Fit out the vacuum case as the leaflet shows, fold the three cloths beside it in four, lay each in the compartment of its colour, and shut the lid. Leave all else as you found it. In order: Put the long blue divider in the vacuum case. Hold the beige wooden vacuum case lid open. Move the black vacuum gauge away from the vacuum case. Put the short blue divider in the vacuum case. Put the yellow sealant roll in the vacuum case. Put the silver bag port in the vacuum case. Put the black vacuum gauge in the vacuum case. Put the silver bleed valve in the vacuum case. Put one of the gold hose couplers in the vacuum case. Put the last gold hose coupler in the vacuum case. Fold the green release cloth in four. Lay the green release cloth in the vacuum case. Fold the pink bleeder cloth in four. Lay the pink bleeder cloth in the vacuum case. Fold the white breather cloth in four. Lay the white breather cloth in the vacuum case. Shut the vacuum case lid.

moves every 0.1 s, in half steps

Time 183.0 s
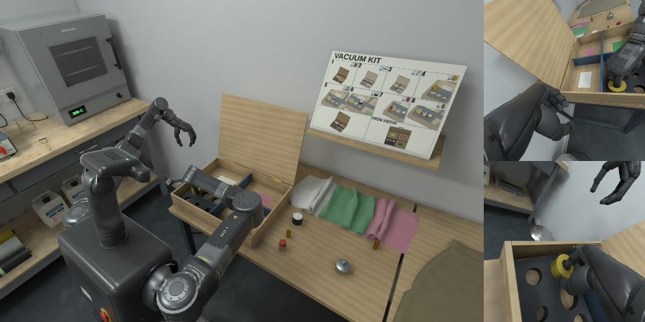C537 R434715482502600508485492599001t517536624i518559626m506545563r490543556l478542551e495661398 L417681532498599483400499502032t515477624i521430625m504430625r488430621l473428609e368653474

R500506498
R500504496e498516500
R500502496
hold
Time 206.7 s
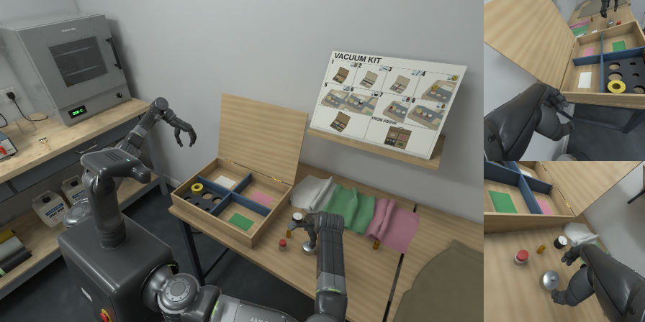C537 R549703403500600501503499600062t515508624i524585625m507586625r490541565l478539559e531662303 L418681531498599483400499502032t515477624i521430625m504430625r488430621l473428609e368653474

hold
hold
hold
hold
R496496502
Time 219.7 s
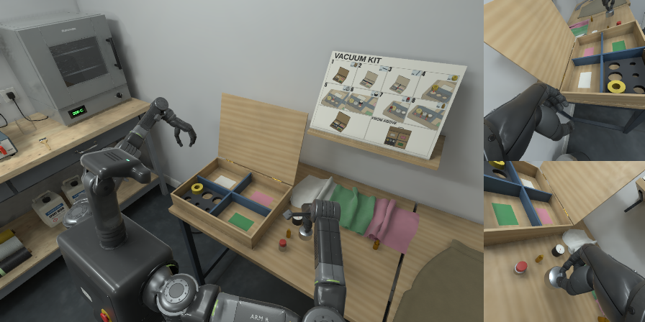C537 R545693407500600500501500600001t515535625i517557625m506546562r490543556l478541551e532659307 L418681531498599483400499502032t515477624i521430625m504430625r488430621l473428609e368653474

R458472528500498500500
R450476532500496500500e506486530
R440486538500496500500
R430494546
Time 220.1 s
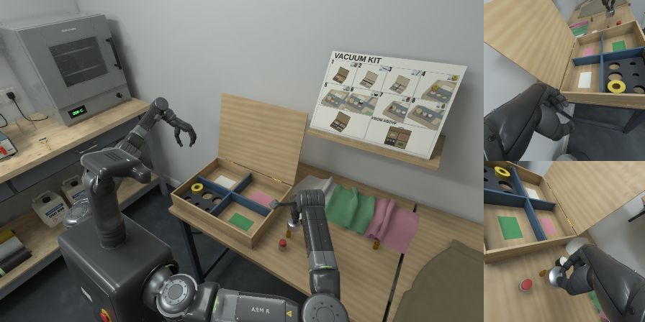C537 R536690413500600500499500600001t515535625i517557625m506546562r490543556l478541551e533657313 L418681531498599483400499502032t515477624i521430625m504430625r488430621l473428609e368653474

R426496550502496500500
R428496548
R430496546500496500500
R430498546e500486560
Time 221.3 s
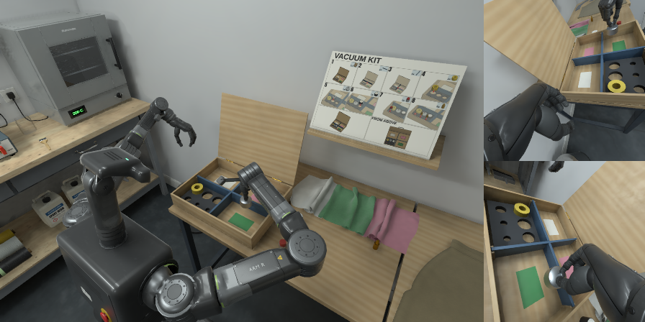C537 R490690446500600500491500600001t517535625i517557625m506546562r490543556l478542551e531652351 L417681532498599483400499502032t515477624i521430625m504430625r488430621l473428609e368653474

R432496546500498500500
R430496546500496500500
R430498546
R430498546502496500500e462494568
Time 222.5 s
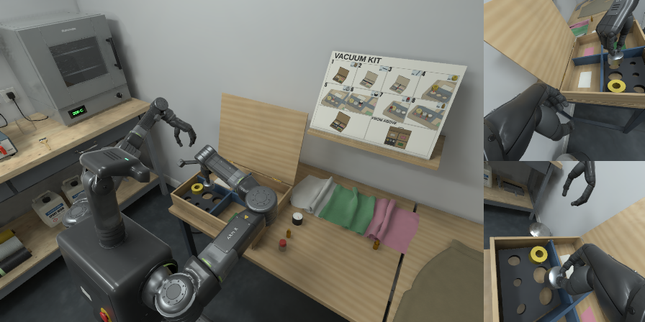C537 R449692475500600500485500599001t516535624i517557625m506546562r490543556l478542551e505649389 L417681532498599483400499502032t515477624i521430625m504430625r488430621l473428609e368653474

R466520520
R474522514
R488528504
R498532498
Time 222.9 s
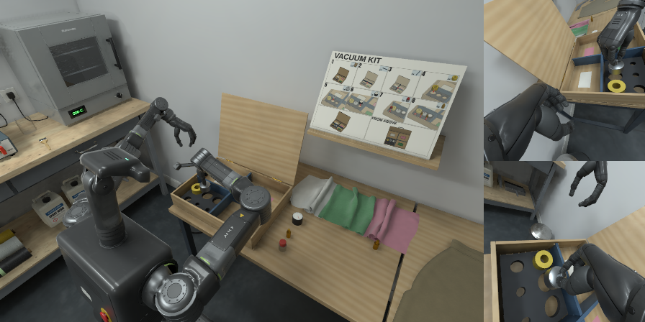C537 R445698478500600500485500599001t516535624i517557625m506546562r490543556l478542551e501652393 L417681532499599483400499502032t515477624i521430625m504430625r488430621l473428609e368653474

R502532496
R500530496
R500532498
R500524498
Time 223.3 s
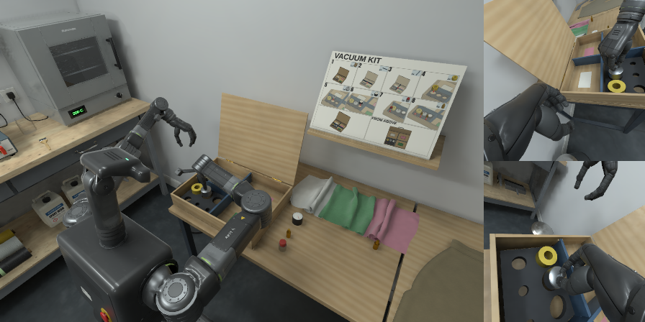C537 R445705478500600500485500599001t516535624i517557625m506546562r490543556l478542551e501656393 L417681532498599483400499502032t515477624i521430625m504430625r488430621l473428609e368653474

R502512498
hold
hold
hold
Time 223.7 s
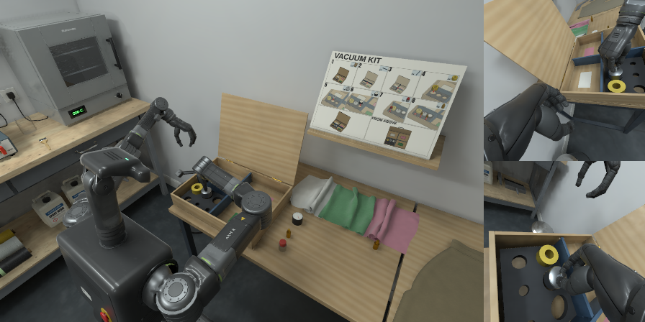C537 R445706478500600500485500599001t516535624i517557625m506546562r490543556l478542551e501657393 L417681532499599483400499502032t515477624i521430625m504430625r488430621l473428609e368653474

hold
R500496496
R502496494
hold
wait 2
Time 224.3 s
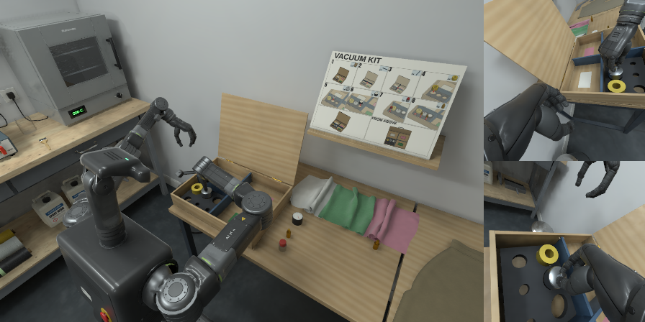C537 R445706478500600500485500599001t516535624i517557625m506546562r490543556l478542551e502657393 L417681532498599483400499502032t515477624i521430625m504430625r488430621l473428609e368653474

hold
R500498498
R500500498
R500504498
R500508498
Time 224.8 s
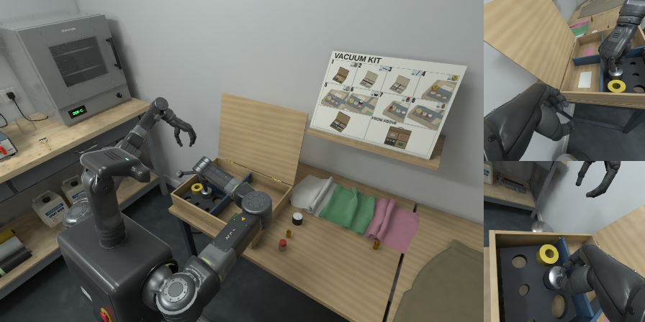C537 R445707478500600500485500599001t516535624i517557625m506546562r490543556l478542551e502657393 L417681532498599483400499502032t515477624i521430625m504430625r488430621l473428609e368653474

R500508498
R500508498
R500508496
R500508496
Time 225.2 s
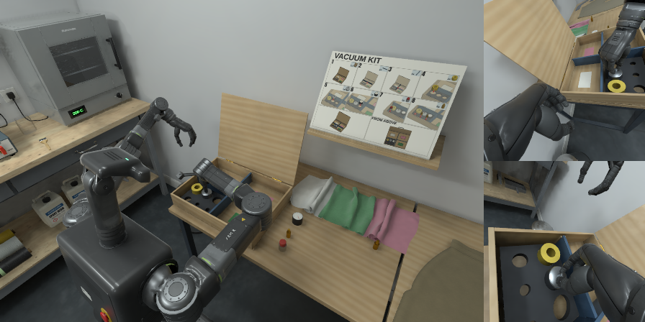C537 R445709478500600500485500599001t516535624i517557625m506546562r490543556l478542551e502659393 L417681532499599483400499502032t515477624i521430625m504430625r488430621l473428609e368653474

R500508496e496500504
R500508498
R500508498
R500506496
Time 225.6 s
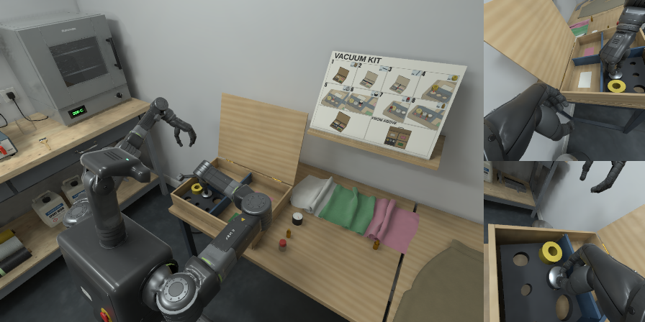C537 R445711478500600500485500599001t516535624i517557625m506546562r490543556l478542551e501659394 L417681532498599483400499502032t515477624i521430625m504430625r488430621l473428609e368653474

R500496496
hold
hold
hold
hold
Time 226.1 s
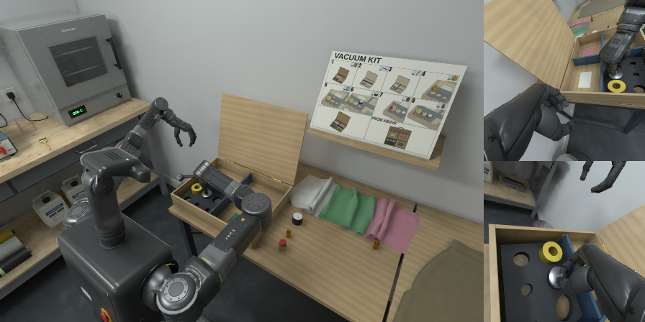C537 R445711478500600500485500599001t516535624i517557625m506546562r490543556l478542551e501659394 L417681532498599483400499502032t515477624i521430625m504430625r488430621l473428609e368653474

hold
R502498498t501511496i501489496
Rt500505499i500495499
Rt500499500i500501500
hold
Rt500498500i500502500
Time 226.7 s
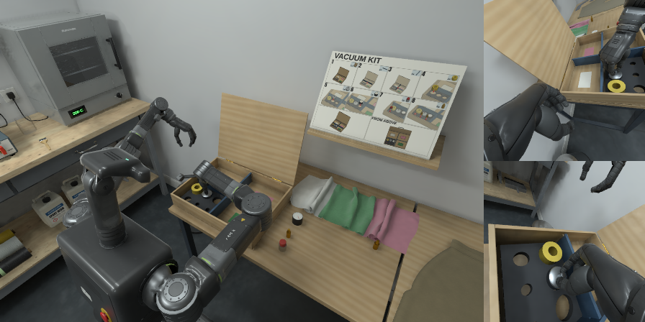C537 R445711478500600500485500599003t516534625i516559625m506545562r490543556l478542551e501659394 L417681532499599483400499502032t515477624i521430625m504430625r488430621l473428609e368653474

Rt500498500i500502500
Rt500496500i500504500
Rt500496500i500505500m500499505r500498503l500499501
Ri499504500m500498507r500496505l501498505
Rt499498500m500497506r500499505l500499504
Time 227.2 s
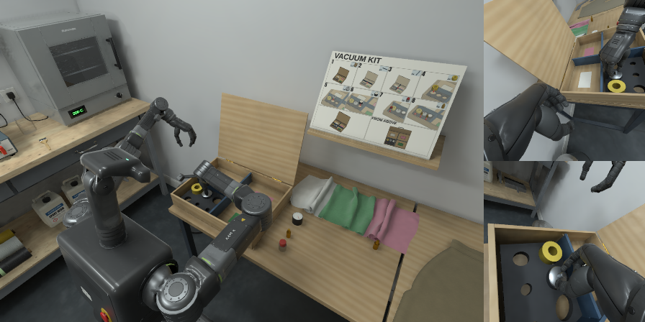C537 R445711478500600500485500599009t516529625i516564625m506544566r490541558l478540553e502659394 L417681532498599483400499502032t515477624i521430625m504430625r488430621l473428609e368653474

Rm500499505r500499503l500499503
Rm500500505r500500502l500500502
Rm500501504r500500502
Rm500500502r500500502l501500502
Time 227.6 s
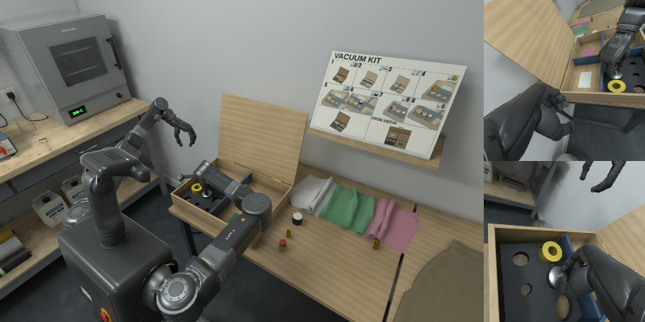C537 R445711478500600500485500599010t515529625i515565625m506543573r490541562l478540557e502659394 L417681532498599483400499502032t515477624i521430625m504430625r488430621l473428609e368653474

Rm500501502r500500502
Rr500500502l500500502
R500492496r500500502l500500502
R500476498r500500502
R500462498
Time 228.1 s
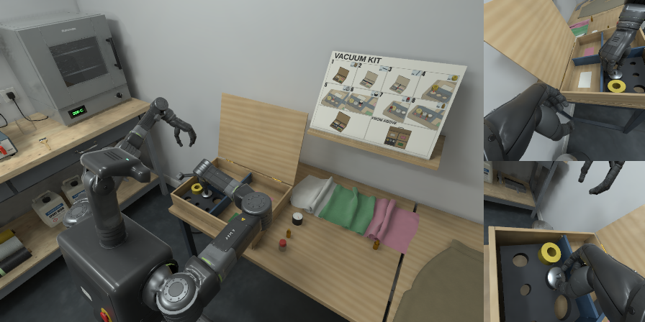C537 R445708478500600500485500599011t515529625i515565625m506544574r490541565l478540559e502658393 L417681532498599483400499502032t515477624i521430625m504430625r488430621l473428609e368653474

R500458498
R502460496
R502458498
R502464498
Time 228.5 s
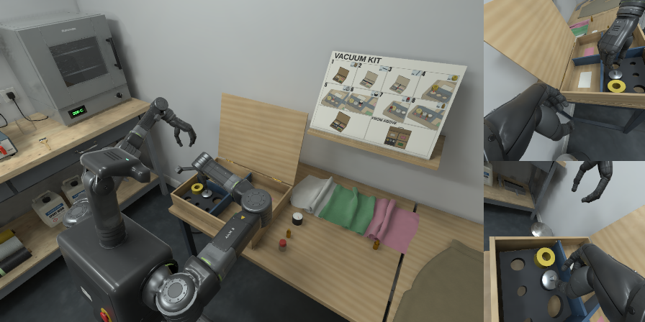C537 R445700478500600500485500599011t515529625i515565625m506544574r490541566l478540560e501655393 L417681532499599483400499502032t515477624i521430625m504430625r488430621l473428609e368653474

R500478496
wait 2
R500498498
R502496498i500501500
R526490488500502500500t500494500i500506500
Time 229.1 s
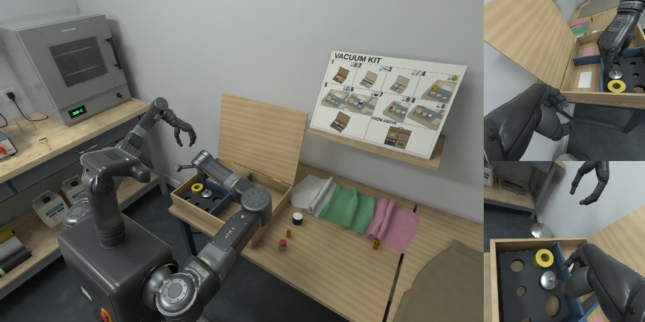C537 R445699478500600500485500599011t515529625i515565625m506544574r490541566l478540560e501653393 L417681532498599483400499502032t515477624i521430625m504430625r488430621l473428609e368653474

R560480474500504500500t500488500i500512500e540488466
R588480464500504500500t500484500i499516500e556490450
R598488458500504500500t500485500i499514500e560500444
R598498458500504500500i500509500e558506440
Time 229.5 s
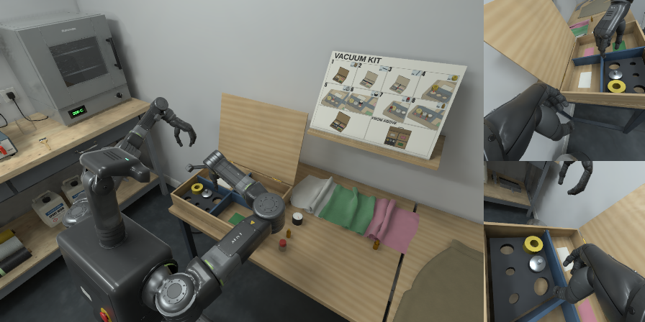C537 R461696472500600501488500599033t515514625i515580626m506544574r490541566l478540560e512652384 L418681532498599483400499502032t515477624i521430625m504430625r488430621l473428609e368653474

R596500460500506500500
R596498462
R598498460498504500500
R600498460498506500500
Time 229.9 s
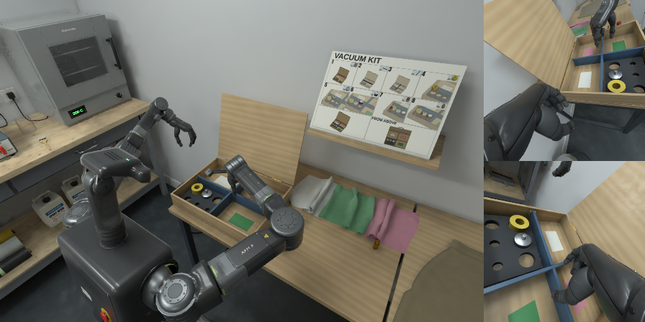C537 R481696464500600500491500600040t515509625i515584626m506544574r490541566l478540560e522654370 L417681532499599483400499502032t515477624i521430625m504430625r488430621l473428609e368653474

R598498460500506500500e534504438
R596498460500504500500
R598498458500504500500
R596500460500506500500
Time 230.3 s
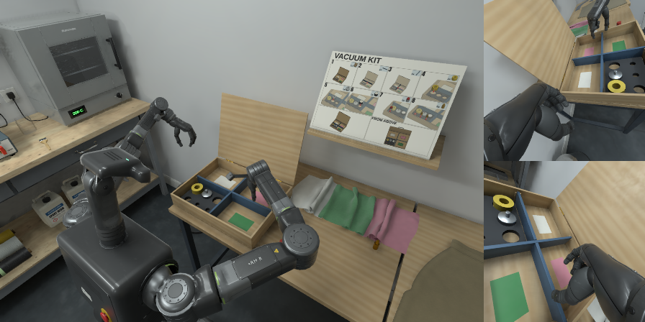C537 R502696456500600500494500600040t515509625i515584626m506544574r490541566l478540560e529655357 L417681532499599483400499502032t515477624i521430625m504430625r488430621l473428609e368653474

R598500460500506500500
R598500460500506500500e516504450
R598500460
R598498462500504500500
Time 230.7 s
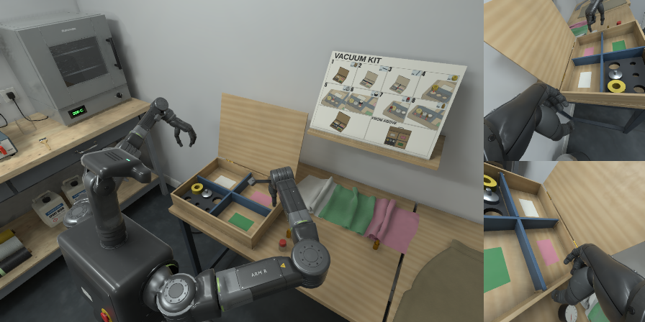C537 R522697447500600501498499600040t515509625i515584626m506544574r490541566l478540560e533657345 L417681532498599483400499502032t515477624i521430625m504430625r488430621l473428609e368654474

R598500460500506500500
R582514464
R560532474
R546544482498502500500
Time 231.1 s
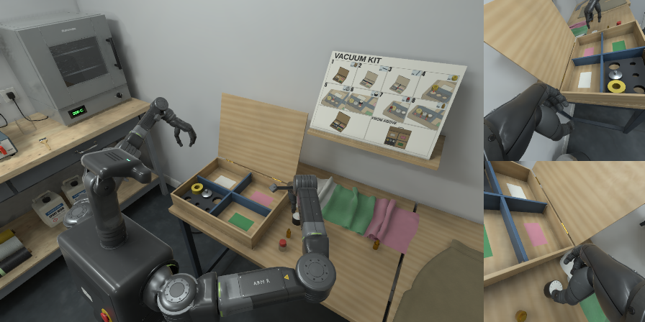C537 R539700440500600500501500600040t515509625i515584626m506544574r490541566l478540560e534660339 L418681531498599483400499502032t515477624i521430625m504430625r488430621l473428609e368653474

R542544484e500514492
R530532486500502498500
R514512492
hold
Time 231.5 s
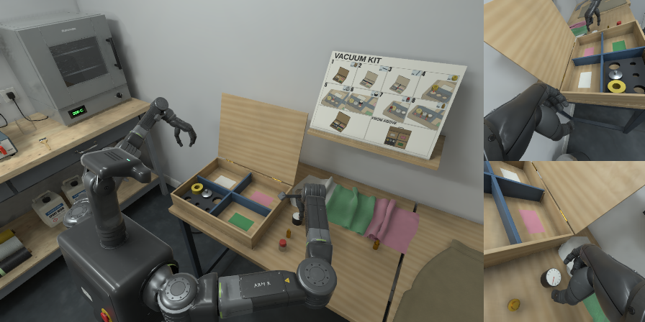C537 R546707438500600500502500600040t515509625i515584626m506544574r490541566l478540560e534663337 L418681531498599483400499502032t515477624i521430625m504430625r488430621l473428609e368653474

hold
hold
hold
R498498500
R496498500
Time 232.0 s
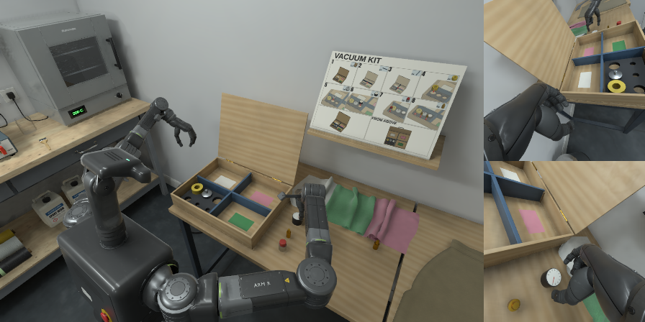C537 R546707438500600500502500600040t515509625i515584626m506544574r490541566l478540560e534663337 L418681532498599483400499502032t515477624i521430625m504430625r488430621l473428609e368653474

hold
hold
hold
R500510498
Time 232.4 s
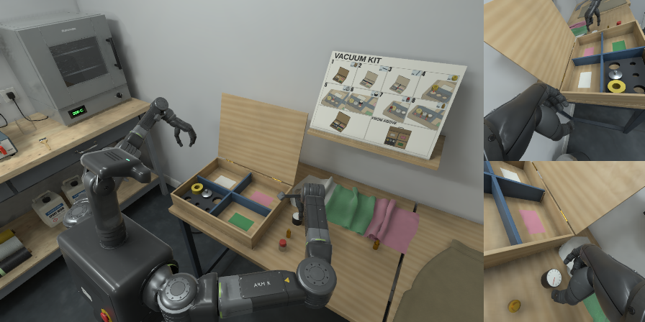C537 R545707438500600500502500600040t515509625i515584626m506544574r490541566l478540560e534663337 L418681532498599483400499502032t515477624i521430625m504430625r488430621l473428609e368653474

R500524498
R500532498
R500530500
R498530500
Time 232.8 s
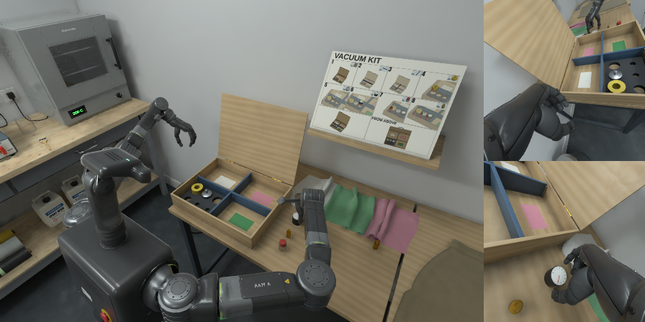C537 R546714439500600500502500600040t515509625i515584626m506544574r490541566l478540560e534665337 L418681532498599483400499502032t515477624i521430625m504430625r488430621l473428609e368653474

R498526498
R498518498
hold
hold
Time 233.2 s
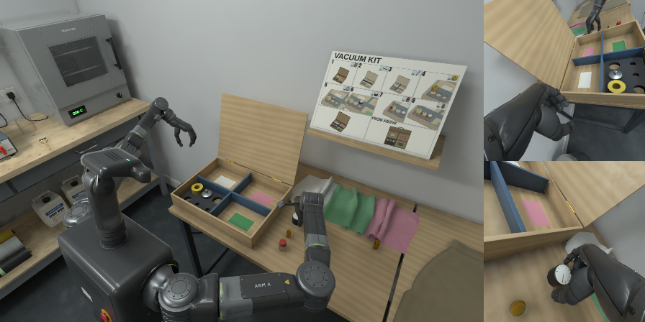C537 R546717439500600500502500600040t515509625i515584626m506544574r490541566l478540560e534667337 L418681532498599483400499502032t515477624i521430625m504430625r488430621l473428609e368653474

hold
Rt500505500i500496500
hold
Ri500496500
Rt500503500i500495500
Rt500503500i500495500
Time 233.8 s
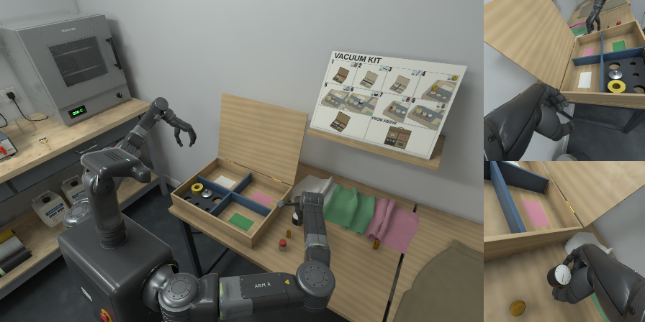C537 R546717439500600500502500600033t515514625i515580626m506544574r490541566l478540560e534667337 L418681532498599483400499502032t515477624i521430625m504430625r488430621l473428609e368653474

Rt500503500i500495500
Rt501504500i500495500
Rt501504500i500494500
Rt500505500i500494500
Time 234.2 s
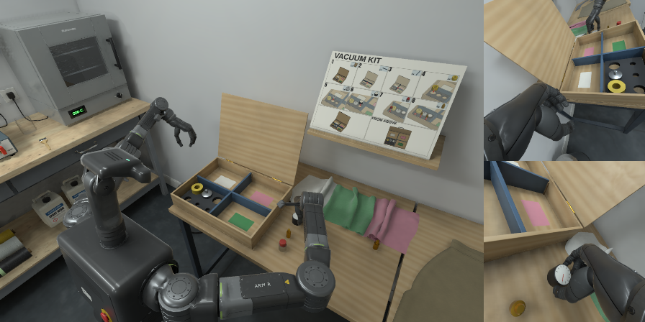C537 R546717439500600500502500600026t515517625i515573626m506544574r490541566l478540560e534667337 L418681532498599483400499502032t515477624i521430625m504430625r488430621l473428609e368653474

Rt500501500i500498500
Rt500507499i500493499m500500499r500500499l501500499
Rt501514497i502486496m500500497r500500497l501500497
Rt501518496i502482495
Rm500500497r500500497
Rt501519496i502482496m500500497r500500497l500500498
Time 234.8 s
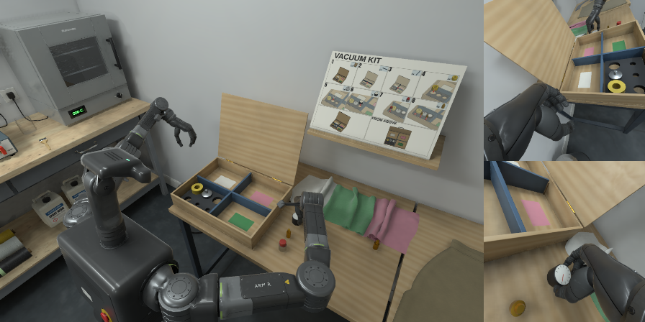C537 R546717439500600500502500600023t515519624i515571625m506544571r490540562l479540557e534667337 L418681532498599483400499502032t515477624i521430625m504430625r488430621l473428609e368653474

Rm500500497l500500498
Rm500500497r500500497l500500498
Rm500500497r500500497l500501498
hold
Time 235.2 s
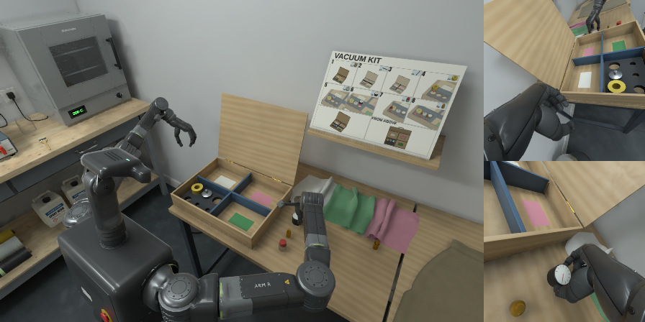C537 R546717439500600500502500600023t515519624i515571626m506544567r490540559l479540554e534667337 L418681532498599483400499502032t515477624i521430625m504430625r488430621l473428609e368653474

R500494498m500500497r500501497l500501498
R500484498
R498472498m500500497l500501498
R494450498m500501498r499501499
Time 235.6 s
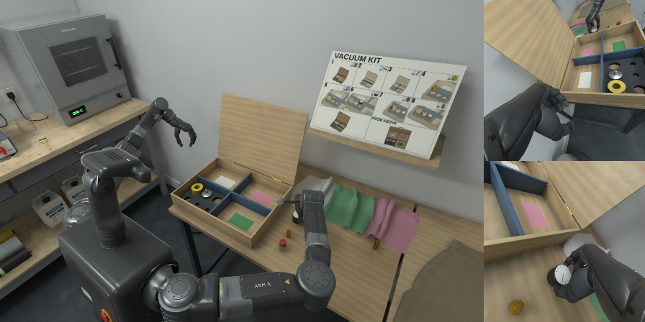C537 R546714439500600500502500600023t515519624i515571626m506544564r491541557l478541552e534666337 L418681532498599483400499502032t515477624i521430625m504430625r488430621l473428609e368653474

R492434498
R492424500e500468506
R488428502e500466512
R468434510e498470514
